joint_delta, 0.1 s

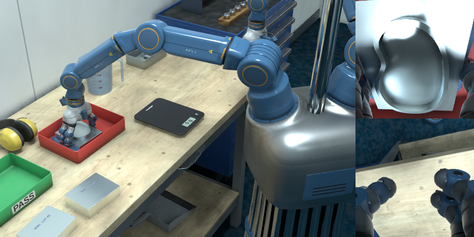R joints -26 43 9 109 -33 45 -60, 389 60 197, 0 0 -100, -51 86 0, 40, tips 0 -32 116, 15 30 117, -15 30 118. L joints 55 59 -28 52 20 54 52, 273 722 38, 0 0 -100, 60 -80 0, 98, tips 0 57 117, 15 -64 120, -15 -64 119. Torso joints 329. Camera -1267 689 1093, 81 -17 -56, -21 -98 -1

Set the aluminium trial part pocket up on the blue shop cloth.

R500500500500500500500499t500501500i500500500m500500500 L504503503496502502498485t500476499i500521502m500521502
